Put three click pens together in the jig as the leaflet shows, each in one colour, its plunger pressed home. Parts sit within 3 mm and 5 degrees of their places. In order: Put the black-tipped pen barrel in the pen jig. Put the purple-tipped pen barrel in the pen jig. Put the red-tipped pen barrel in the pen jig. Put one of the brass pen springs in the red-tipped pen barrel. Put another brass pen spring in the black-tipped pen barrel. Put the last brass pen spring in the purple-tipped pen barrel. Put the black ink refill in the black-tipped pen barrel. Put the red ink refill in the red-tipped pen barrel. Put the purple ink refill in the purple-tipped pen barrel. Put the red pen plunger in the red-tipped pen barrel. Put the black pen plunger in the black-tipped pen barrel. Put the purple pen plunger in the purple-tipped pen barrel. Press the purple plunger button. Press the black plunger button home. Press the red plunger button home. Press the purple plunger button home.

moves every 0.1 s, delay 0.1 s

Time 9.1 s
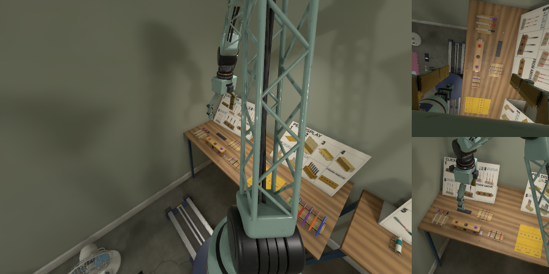C542 R523624448502600501580498560176e529463358

hold
R500502500
R500507500e500507500
R500513500e500514499
R500520500e500520500
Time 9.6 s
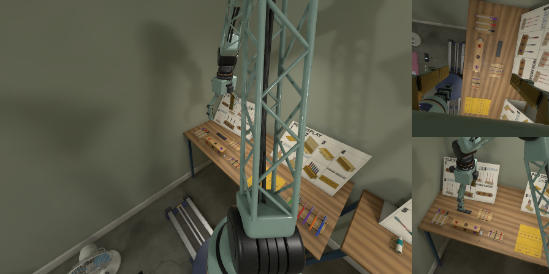C542 R523624448502600501580498560176e529462359

R500524500e500522502
R500527500e500523503
R500524500e500522501
R500521500e500521499
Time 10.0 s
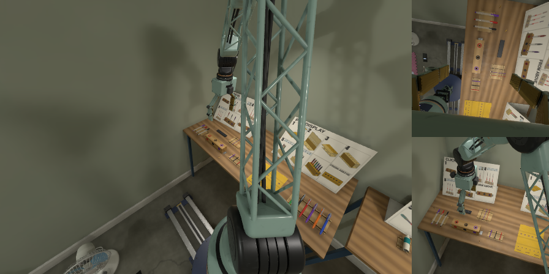C542 R523625448502600501580498560176e529463360

R500520500e500521499
R500521500e500521499
R500522500e500522500
R500522500e500521500
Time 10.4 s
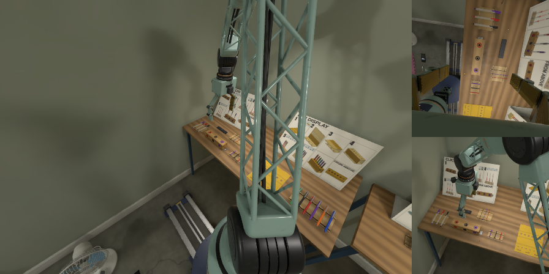C542 R523625448502600501580498560176e529463360

R500520500e500520499
R500519500e500520499
R500520500e500521499
R500521500e500521499
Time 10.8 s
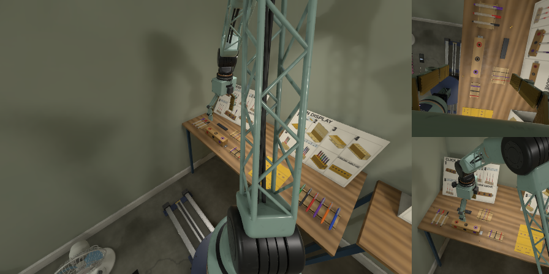C542 R523625448502600501580498560176e529463359

R500519499e500520498
R500513500e500516496
hold
hold
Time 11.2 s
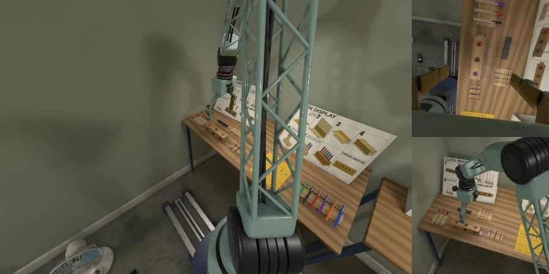C542 R523624448502600501580498560176e529463359

hold
hold
hold
R499501501499502500500
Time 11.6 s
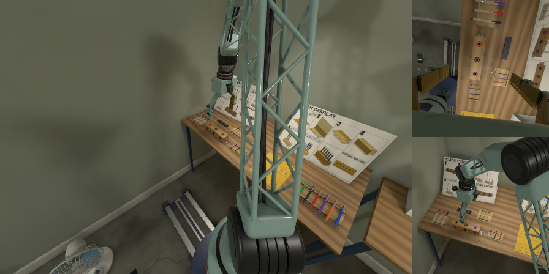C542 R523624448502600501580498560176e529463359

R498502504498504500460
R496504507496507500460
R495505510493509501460
R494507513492512501460
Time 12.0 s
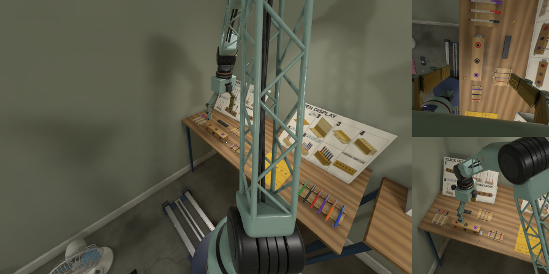C542 R522624451502600497584500554164e529465362

R493508516491514501460
R492508516490515501460
R493508517490516501460
R493507516491516502460
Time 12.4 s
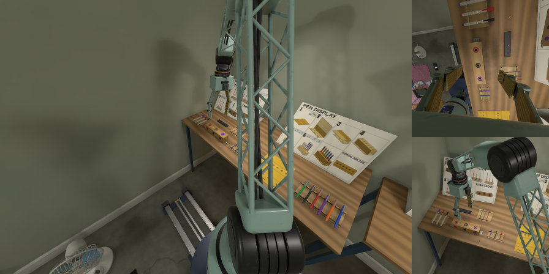C542 R519627458498598483593508535106e528474374

R492507516491515502460
R493508516491515502460
R493508515491515501460
R494508514491515501466
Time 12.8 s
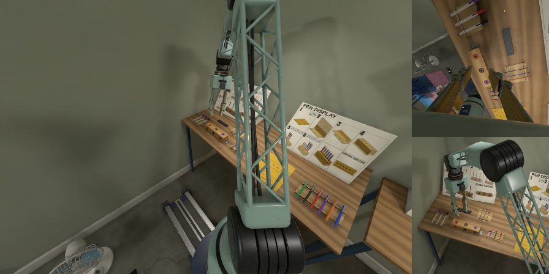C542 R517630465492595471599512511048e529485387

R492508516491515502500
R493508516491516502500
R492507516491516502500
R492508516491516502500
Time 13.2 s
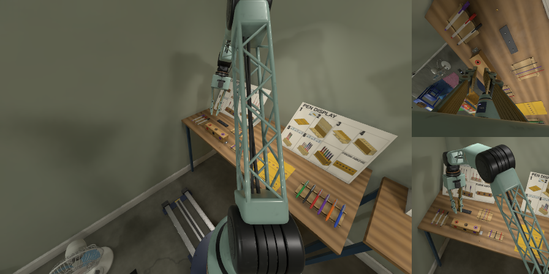C542 R514633472483591461598513487022e531497398

R493508516491515502500
R493508516491515503500
R493507516491516503500
R492507516491516502500
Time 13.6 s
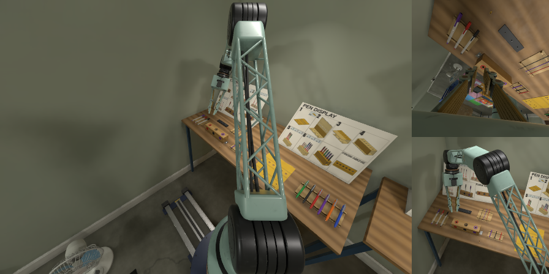C542 R512636479472584454593511464022e534509408

R492507515491516502500
R492508516491516502500
R493508517491516503500
R492507517491516503500
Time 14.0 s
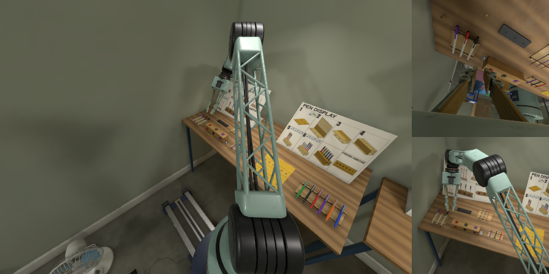C542 R509640486461578451582505443022e538521416

R492507516491516503500
R493506514492515502500
R494506512493513502500
R496504508495510502500
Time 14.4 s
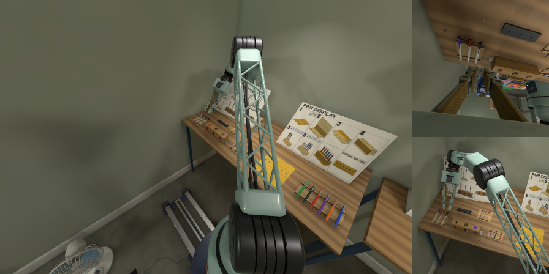C542 R506643492449571451568498427022e542533422

R498503506497506502500
hold
hold
hold
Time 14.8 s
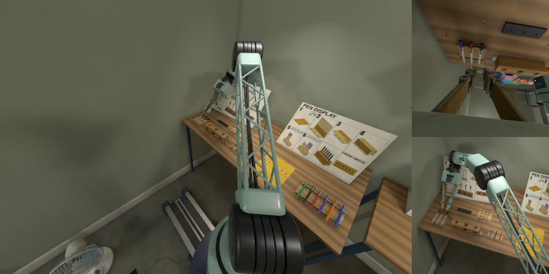C542 R506644494445568451563496422022e544537423

R500500500500501500500
hold
hold
R498504500500500500503
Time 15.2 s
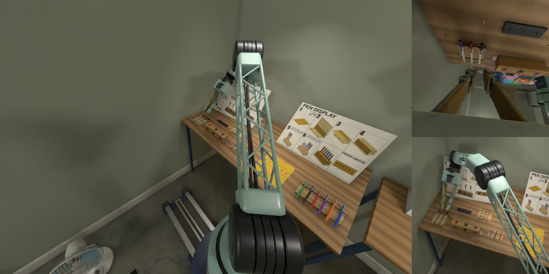C542 R506644494444568452562496422022e544536423

R497509500
R495517499
R493522497500500500495
R492526497
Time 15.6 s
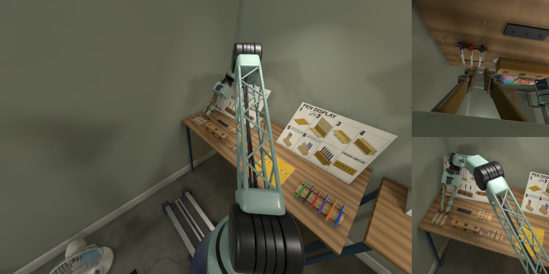C542 R504649494444567452562496422025e544538424

R493526498
R496524499
R497520499
R498515499
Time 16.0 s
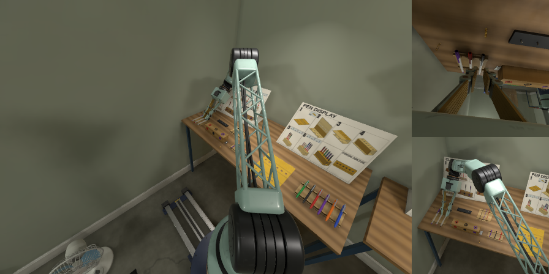C542 R502659493444567451563496422020e542543426

R499511499
R500508499
R500505499
R500502500
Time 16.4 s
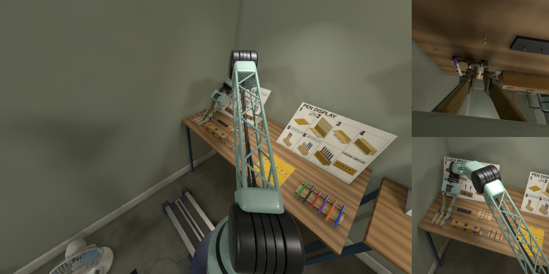C542 R501664493444567452562496422020e542546427

hold
hold
hold
R500500500500500500480
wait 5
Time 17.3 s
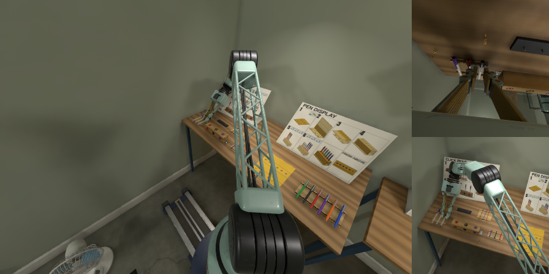C542 R501664493444568452562496422020e542546427

hold
hold
hold
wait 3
R500498500
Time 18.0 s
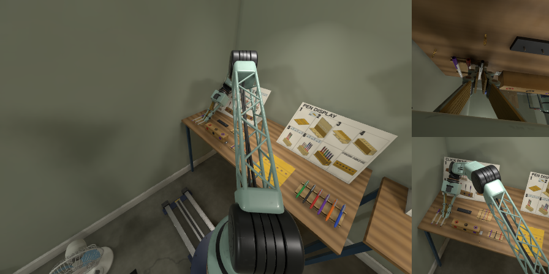C542 R501664493444568452562496422008e542546427

R500494500
R500488500
R500482500501500499500
R501475498503500497500
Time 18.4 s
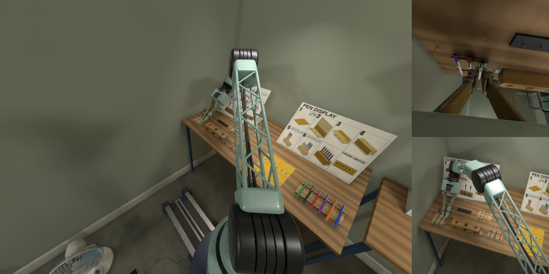C542 R501661493444568452562496422008e542544427

R502471495505500494500
R504468492507499491500
R505467490509499488500
R505468487510499486500
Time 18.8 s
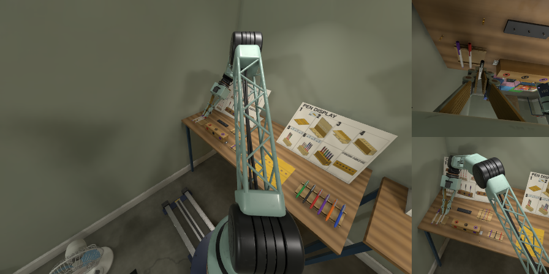C542 R502648490450576458562497421008e540529420

R505471485511499484500
R505478483511499483500
R505483483512499483500
R506489482512499484500
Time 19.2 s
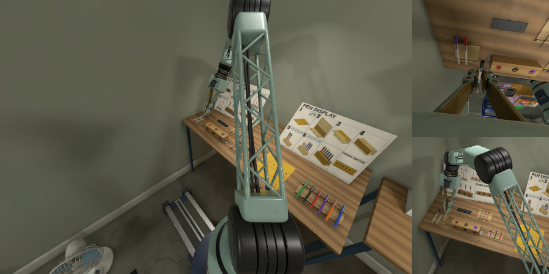C542 R504637484466590471561497421008e533503404

R507491481511499484500
R506492481511500484500
R505492482511500484500
R505492482511499484500
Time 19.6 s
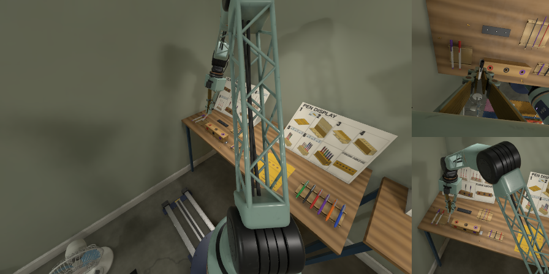C542 R507633476486598487560498420008e526485387

R506493481511499484500
R506492481511500483500
R505492481511500483500
R505492481511500484500
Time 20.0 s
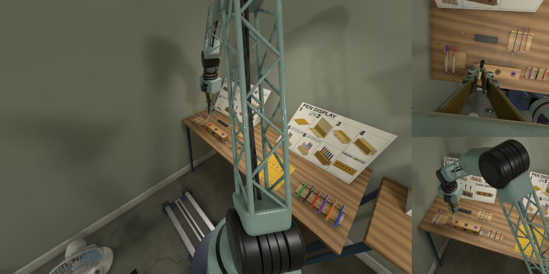C542 R509629468507600504560499420008e519473372

R506492481511500484500
R505492481511500484500
R504492481511500484500
R505493481511501484500
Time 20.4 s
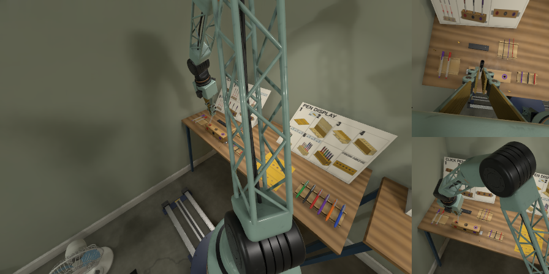C542 R511625459527594520560500420008e511465359

R506495482511501485500
R506500485510500486500
R506504487509500487500
R506511490508501489500
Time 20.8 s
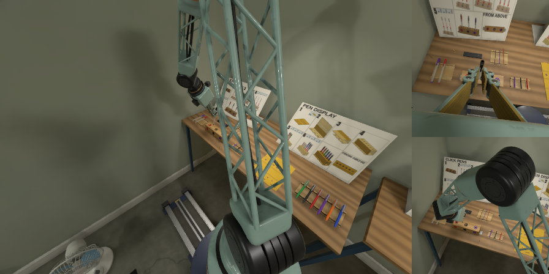C542 R513623451544583535560501420008e504462352

R505514493506501491500
R504512496504500494500
R502508497502500496500
R501504498
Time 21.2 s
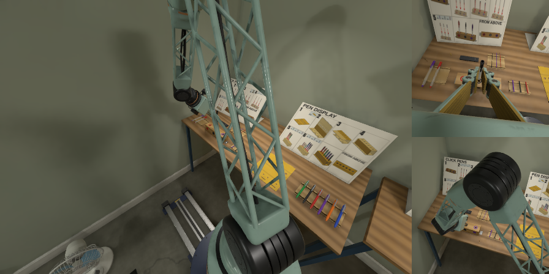C542 R515628448553574541560501420008e497466356

hold
hold
hold
R500502500
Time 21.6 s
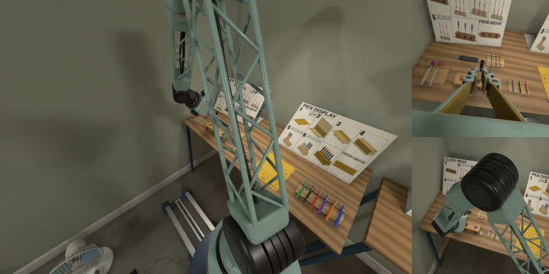C542 R515629448554574541560500420008e495467357

R500504500
R500507500501500500500
R500509499
R499511500
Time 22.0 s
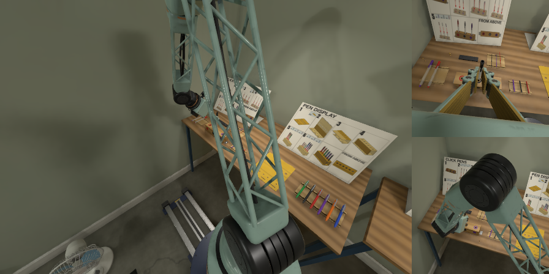C542 R515631448554574541560501420008e495468358

R499511500
R500512500
R500512500
R500512500
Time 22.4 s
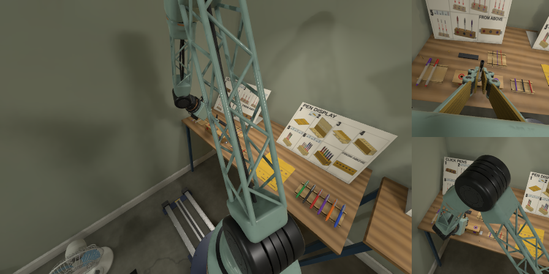C542 R515636448554573541560501420008e493471361

R500511500
R500511500500500501500
R500511500
R500508501
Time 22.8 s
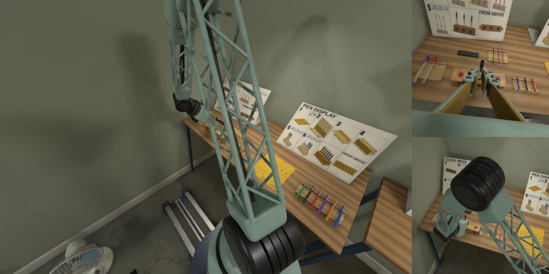C542 R515641448554574541560501420008e491473365

R500505500
hold
R500501501
hold
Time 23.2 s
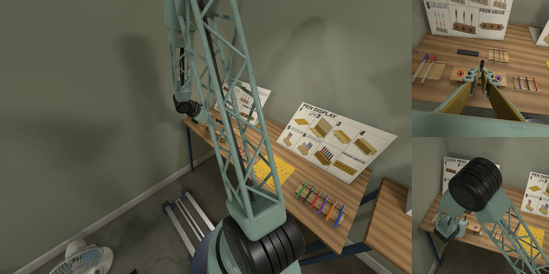C542 R515642448554573541560501420008e490475367

hold
R500502500
R500503500
hold
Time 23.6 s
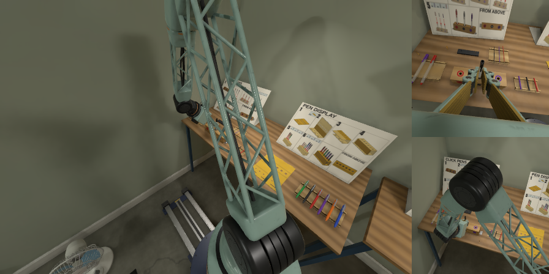C542 R515642448554574542560501420008e491475367

hold
R500503501500500500514
R500503500500500500512
hold
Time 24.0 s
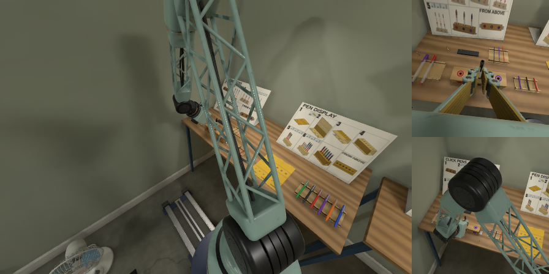C542 R515643448554573542560501420012e490475367

R501501500
hold
hold
hold
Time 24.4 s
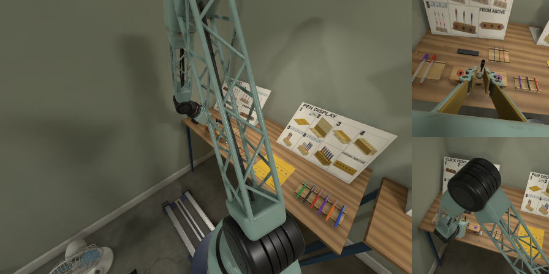C542 R515643448554573541560501420020e490476368

hold
hold
R498498499
R496495497
R492489493
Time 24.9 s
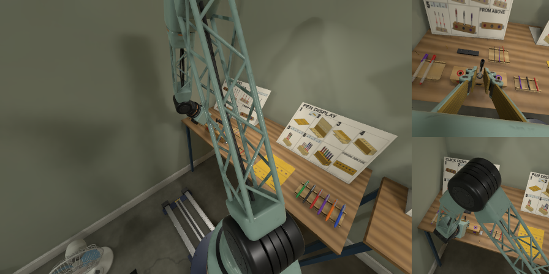C542 R515643448554573541560501420020e490475367

R489484492
R487482492499500501500
R487484495497500503500
R488486502494500506500
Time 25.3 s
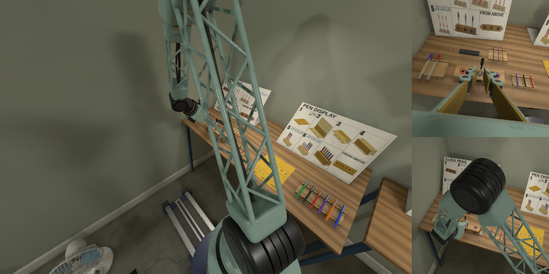C542 R511637445553574541560501420020e490471361

R489489510492501509500
R491493517490501512500
R491495521489500514500
R492495523489500514500
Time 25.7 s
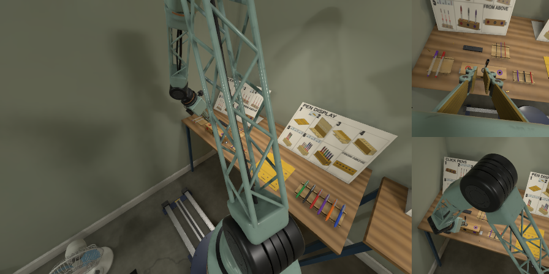C542 R506632448545583533559500420020e496467357

R491495523489500514500
R492496523490499514500
R493496523490499515500
R493496522490500515500
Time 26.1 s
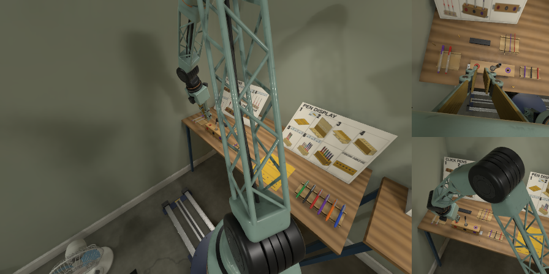C542 R503631457529594519559498420020e504467361

R492497523490500515500
R491497524489500515500
R491497525489500516500
R491499525489500516500
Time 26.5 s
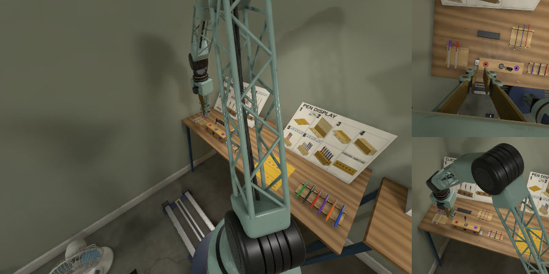C542 R499629467510599503560497420020e511473370

R492503524489499516500
R493509526489499516500
R494514528489500516500
R495518528489501516500
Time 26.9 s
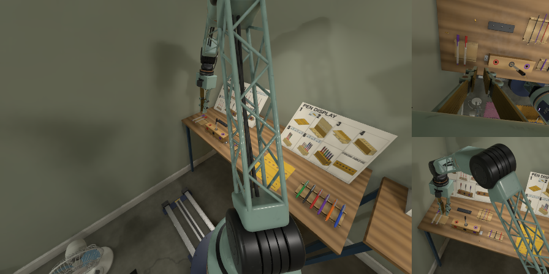C542 R496630478489599487561496421020e518484386

R495521528489501516500
R496522528489500516500
R495523527489500515500
R496522525490501515500
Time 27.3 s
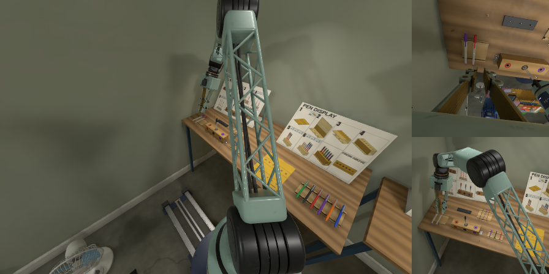C542 R494638490470591471562495421020e525506405

R495521524491501514500
R497520523491501513500
R497520521491501513500
R497521519492501512500
